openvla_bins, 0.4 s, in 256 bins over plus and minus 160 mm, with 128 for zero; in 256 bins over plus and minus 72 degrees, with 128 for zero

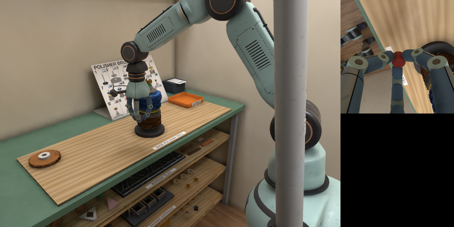R -119 16 943, 1 92 40, 5 -40 92, 15, tips 0 -14 146, 15 9 147, -14 8 146. Base. Camera 535, 0 -92 -40

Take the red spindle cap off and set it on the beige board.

128 191 155 128 147 137 0 128 128 128 128 128 128 128 128 128 128 128 128
